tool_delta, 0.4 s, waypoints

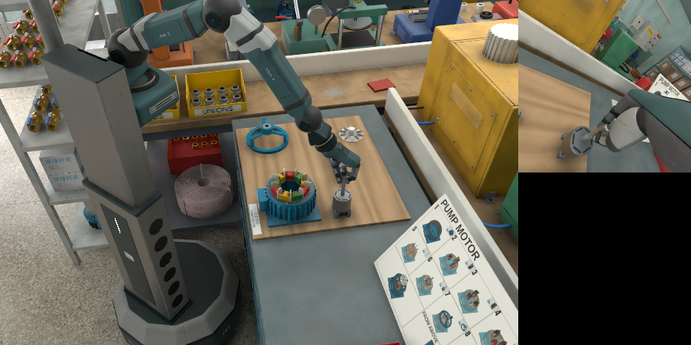R 219 954 991, 0 100 0, 93 0 -36, 0, tips 15 36 124, 16 56 126, 6 44 67. Base. Camera 1113, -2 68 73, 100 4 0

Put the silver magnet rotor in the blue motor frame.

R500500490500500500501t503523490i504475488m500500497 B500500500
